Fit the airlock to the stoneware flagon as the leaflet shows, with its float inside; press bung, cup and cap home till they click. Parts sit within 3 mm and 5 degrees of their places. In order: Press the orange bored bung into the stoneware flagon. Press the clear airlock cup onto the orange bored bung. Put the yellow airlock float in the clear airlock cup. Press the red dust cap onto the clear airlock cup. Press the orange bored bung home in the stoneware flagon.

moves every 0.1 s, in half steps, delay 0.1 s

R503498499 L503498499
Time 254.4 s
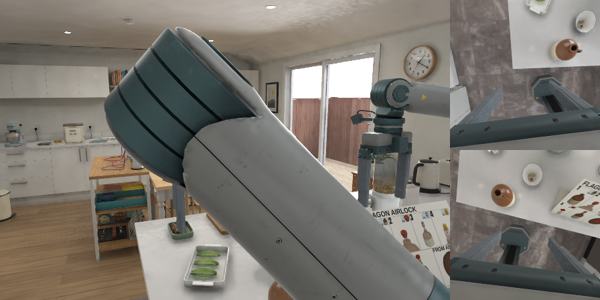C509 R600565439500600500590500544128e684513442 L494562399500600500590500545128e494500314

B500501499
B500503498
B500506496
B500510494
B500514492
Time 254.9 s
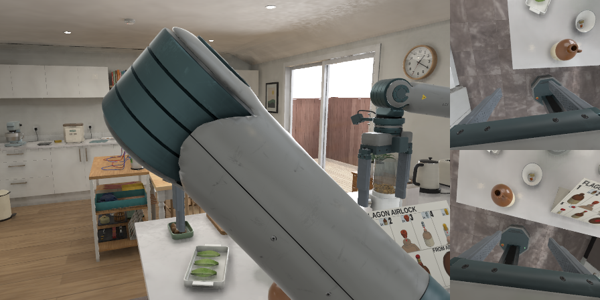C509 R600565439500600500590500543128e683514441 L494561400500600500590500544128e492500314

B500517490
B500520488
B500523486
L502498496 B501526484
B501529482
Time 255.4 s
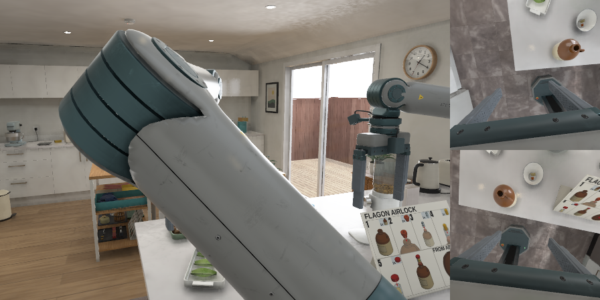C509 R596565436500600500592500539128e680514434 L488561401500600500592500540128e484500316

B501532480
B501535478
R500498496 B501538476
B501541474
B501543473
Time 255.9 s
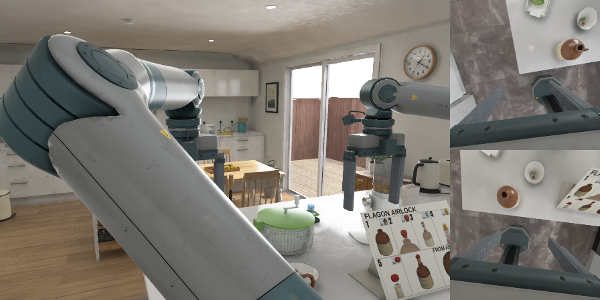C509 R589565431500600500595500531128e673514423 L479561405500600500595500532128e468500320

B501546472
B501549470
B501551468
B502553467
B502556465
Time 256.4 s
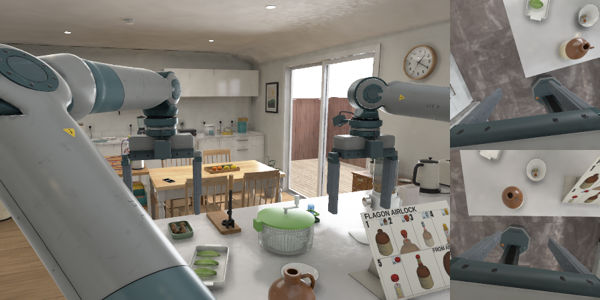C509 R578565424500600500598500520128e661513407 L466561412500600500598500521128e446500328

B502558464
B502560463
B502562462
B502564460
B502565459
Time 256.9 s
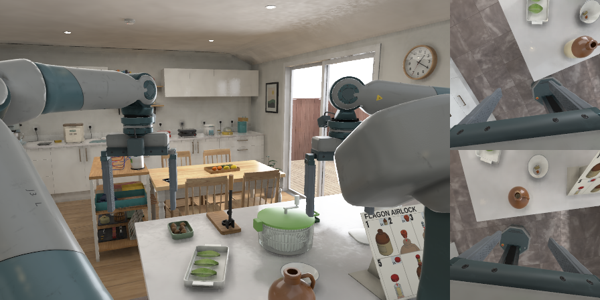C509 R564565418500600500600500506128e644514390 L451561422500600499600500507128e420500342

B503566458
B503568458
B503570457
B503571456
B503571455
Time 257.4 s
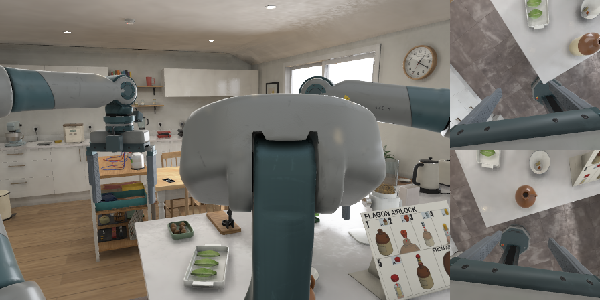C509 R547565414500600500599500490128e622514373 L436561436500600499600500490128e393500362

B503572455
B503573455
B503573454
B503574454
B503574454
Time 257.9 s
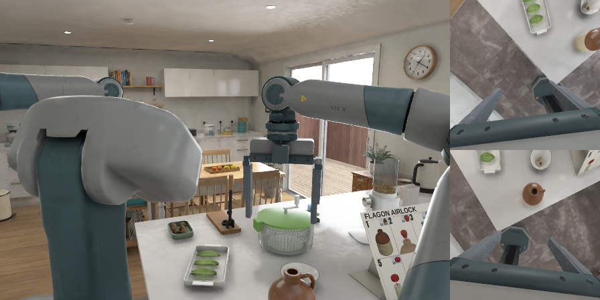C509 R529565412500600500596500472128e595514359 L423561453500600499596500473128e368500387

B503574454
B503574454
B503574454
B503574454
B503574454
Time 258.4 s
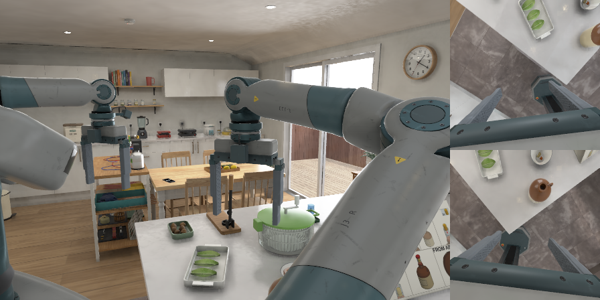C509 R510565414500600500590500456128e566514350 L413561473500600499590500457128e347500418

B503573455
B503571455
B503570456
B503570457
B503569457
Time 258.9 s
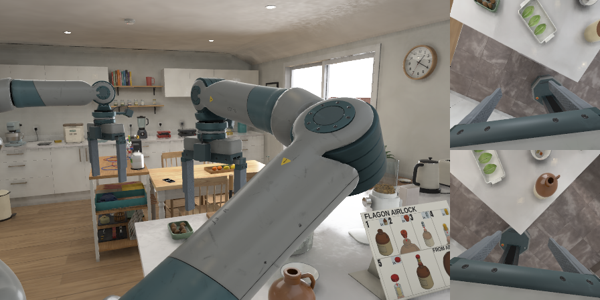C509 R492565419500600500581500441128e536514346 L407562493500600499581500442128e333500451

B502567458
B502566459
B502564460
B503563461
B502561462
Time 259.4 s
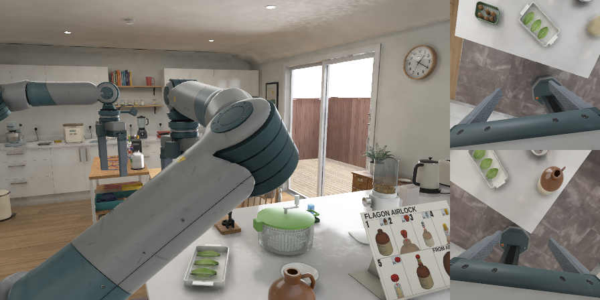C509 R476565426500600500571500429128e508514347 L404562513500600499571500430128e324500483

B502559463
B502556465
B502554467
B501552468
B501550469
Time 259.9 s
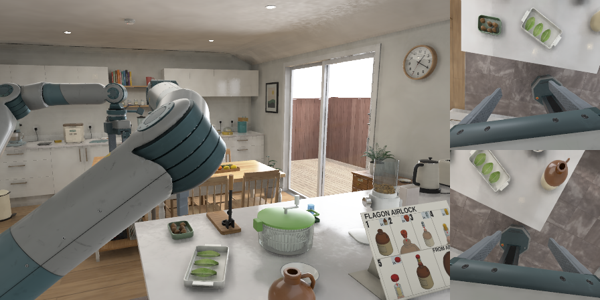C509 R464565434500600500560500420128e485514352 L405562530500600499561500421128e321500512

B501547470
B501544472
B501542474
B501539476
B501536478
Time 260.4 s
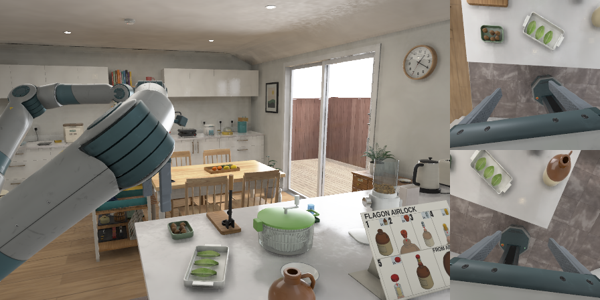C509 R455565441500600500551500414128e466514357 L406562543500600499552500415128e321500535

B501533479
B501530481
B500527483
B500524485
B500521487
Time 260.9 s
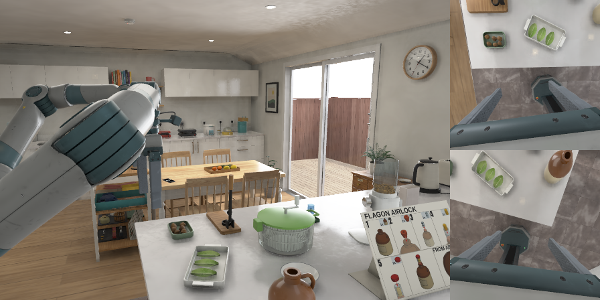C509 R450565447500600500545500411128e454513363 L409562552500600499546500411128e323500551

B500518489
B500515491
B501511493
B500508495
B500505497
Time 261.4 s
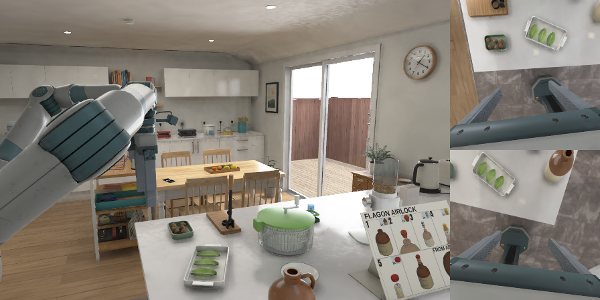C509 R447565450500600500542500409128e448513366 L410562557500600499542500409128e325500559

hold
hold
hold
hold
hold
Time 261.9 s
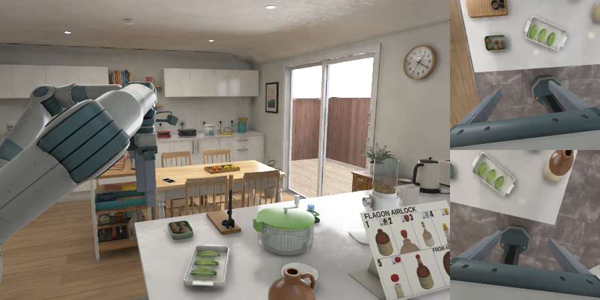C509 R447565450500600500541500409128e447513366 L410561557500600500542500409128e325500560

hold
B500501500
B501505500
B503509500
B504513499
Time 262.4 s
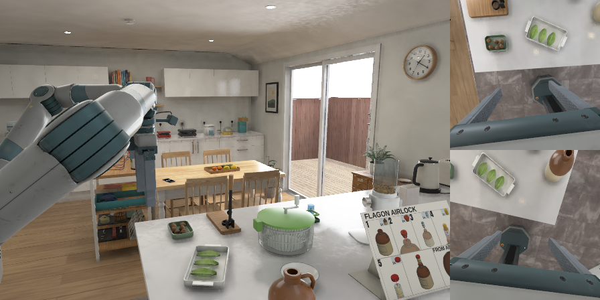C509 R447565450500600500541500409128e447513367 L410561557500600500542500409128e325500561

B505517499
B507522499
B508525499
B509529499
B510533499
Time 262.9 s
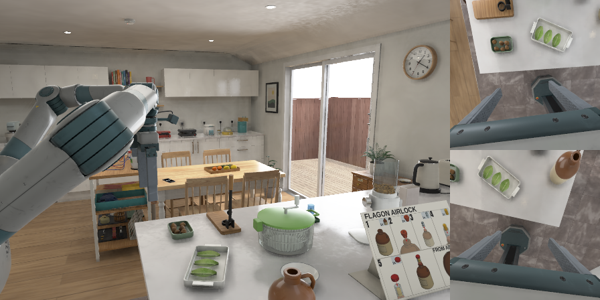C509 R446565462500600500541500409128e446514377 L409562569500600500542500409128e324500571

B511537499
B512540499
B513544499
B514547498
B515550498
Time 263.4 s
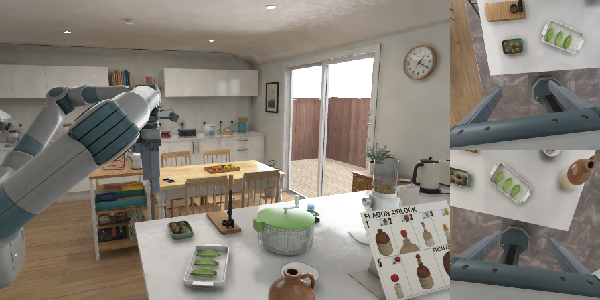C509 R443565484500600500541500409128e443514398 L407561591500600500541500409128e322500593

B516553498
B517556498
B517558498
B518560498
B519563498
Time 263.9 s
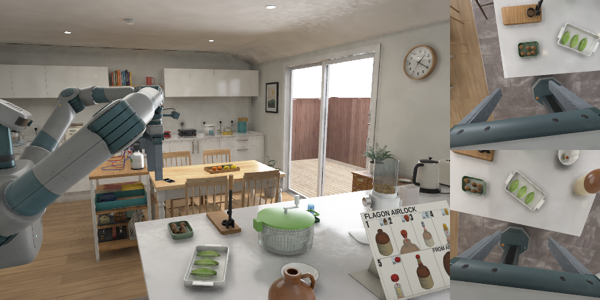C509 R439565515500600500540500408128e438514428 L404562622500600500541500409128e319500624

B520565498
B520566498
B521568498
B521569498
B521570497
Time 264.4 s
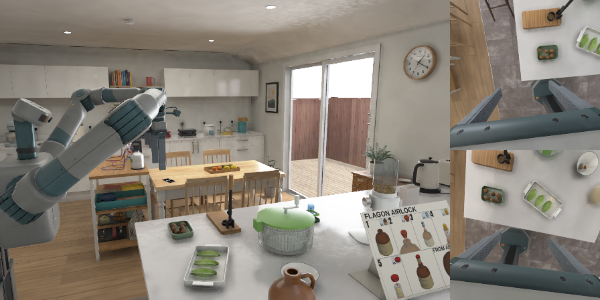C509 R435565552500600500539500408128e433514464 L400561659500600500540500408128e315500661

B521571497
B522572498
B522571498
B522571498
B521571497
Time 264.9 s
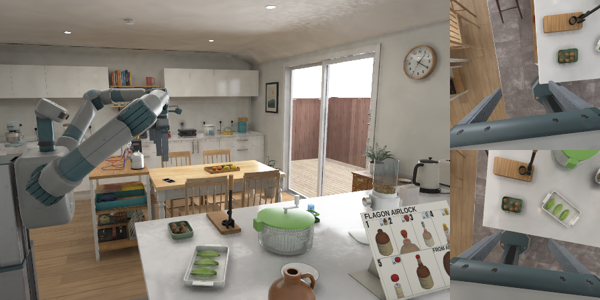C509 R431565591500600500538500408128e428513504 L397562699500600499539500408128e312500701

B521571497
B521571498
B521570498
B521568498
B520566498
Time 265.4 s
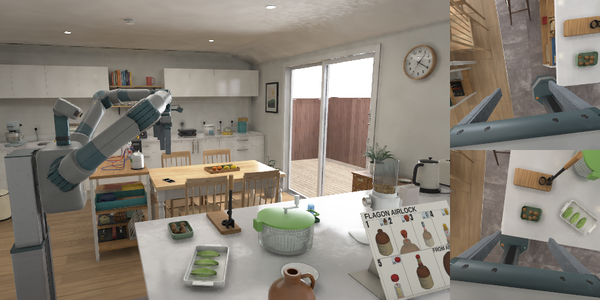C509 R427565630500600500537500407128e424513543 L394562739500600499538500408128e309500742

B519564498
B519563497
B519561498
B518558498
B517556498
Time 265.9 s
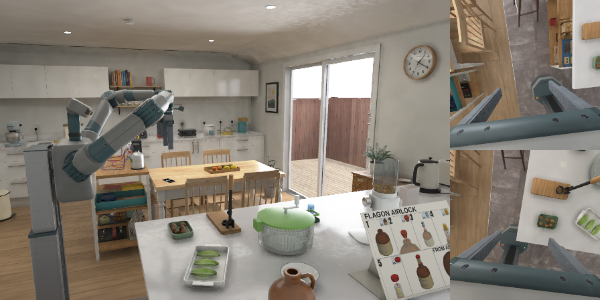C509 R424565665500600500537500407128e420513579 L392562774500600500537500407128e307500778

B516553498
B515550498
B514547499
B513544499
B512541498
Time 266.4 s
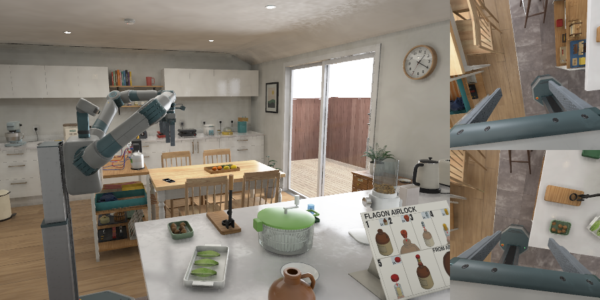C509 R422565694500600500536500407128e417513608 L390562803500600499537500407128e306500808

B511537498
B510533499
B509529499
B508526499
B506522499
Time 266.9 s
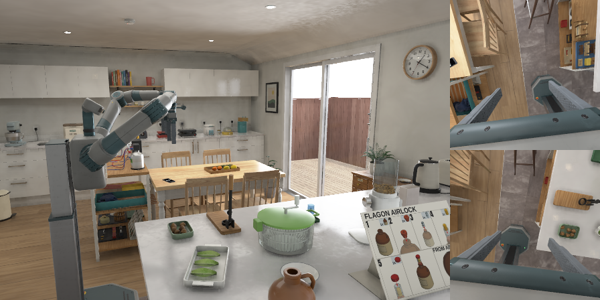C509 R420565713500600500535500407128e415513627 L390562822500600499536500407128e305500828

B505518500
B504513500
B503509500
B502505500
hold
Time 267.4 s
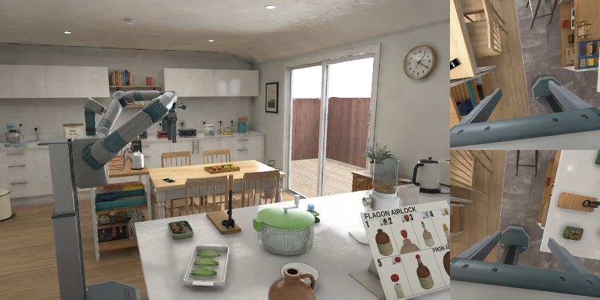C509 R419565721500600500535500407128e414513637 L389562830500600499536500407128e304500838

hold
hold
hold
hold
hold
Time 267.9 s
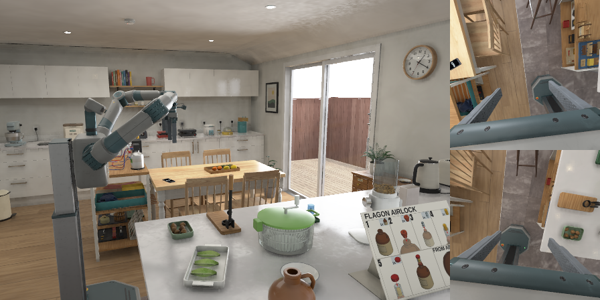C509 R420565720500600500535500406128e414513637 L389561829500600500536500407128e304500838

hold
hold
hold
B502500500
B507500500
B513500500
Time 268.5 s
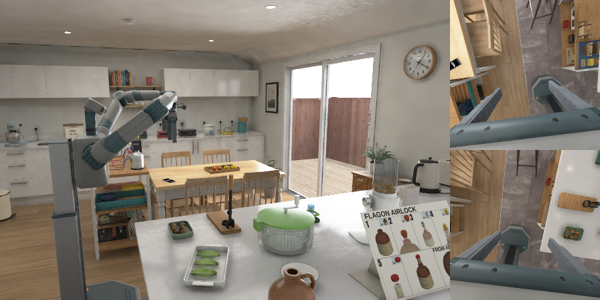C509 R420564721500600500535500407128e415513637 L389561830500600500536500407128e305500838

B518501500
B523501500
B528501500
B533501500
B537501499
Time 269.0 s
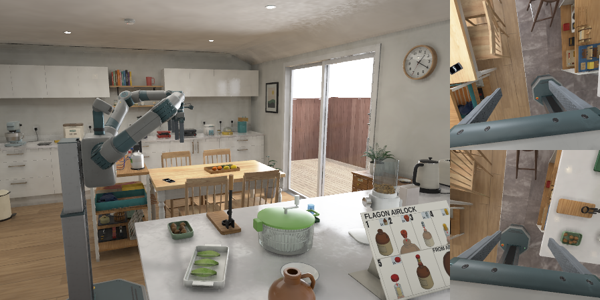C509 R432565726500600500535500406128e425514642 L401562835500600500536500407128e315500842

B541501499
B545501500
B548501500
B551501499
B553501499
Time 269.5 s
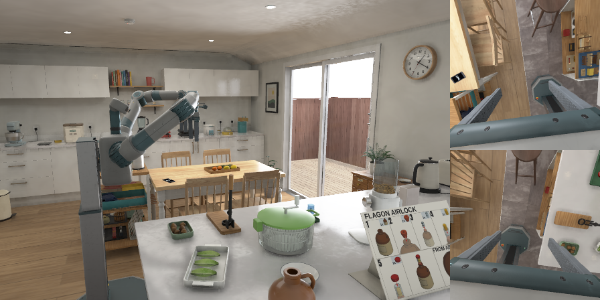C509 R454565734500600500535500406128e446514650 L424562844500600500536500407128e337500851

B555502500
B556502500
B557501499
B557501499
B557502500
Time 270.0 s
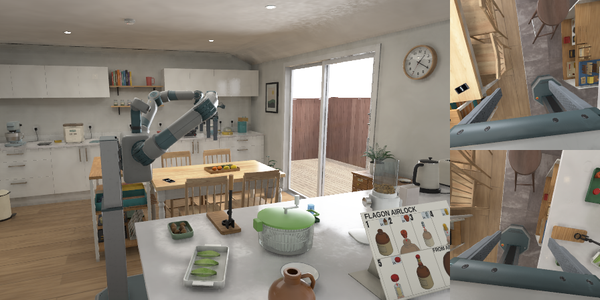C509 R482565746500600500535500406128e474514661 L452562855500600499536500407128e365500863

B556502500
B554501499
B552501499
B550501500
B547501500
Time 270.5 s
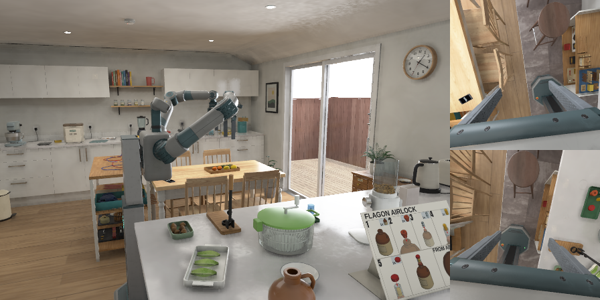C509 R510565757500600500535500406128e502513672 L481562866500600500536500407128e393500874

B544501499
B540502499
B536501500
B532501500
B527501500
